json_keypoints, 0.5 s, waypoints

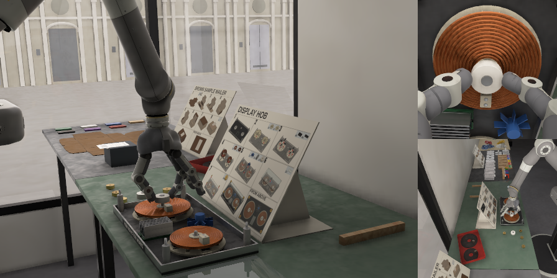R 483 -86 920, 0 0 -100, 100 -9 0, 33, tips 0 -30 176, 30 103 174, 0 27 177, -30 98 175. Base. Camera -5 -1200 1292, 49 85 -19, 86 -50 -4
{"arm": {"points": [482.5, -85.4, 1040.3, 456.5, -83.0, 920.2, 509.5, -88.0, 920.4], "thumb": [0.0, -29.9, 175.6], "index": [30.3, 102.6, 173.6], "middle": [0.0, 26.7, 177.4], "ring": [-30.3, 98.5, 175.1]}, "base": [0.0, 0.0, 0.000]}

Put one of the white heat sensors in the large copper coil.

{"arm": {"points": [481.6, -84.3, 1035.4, 464.0, -83.8, 915.2, 502.2, -87.4, 915.7], "thumb": [0.0, -11.9, 169.6], "index": [30.3, 107.7, 170.1], "middle": [0.0, -0.3, 167.4], "ring": [-30.3, 94.3, 176.3]}}
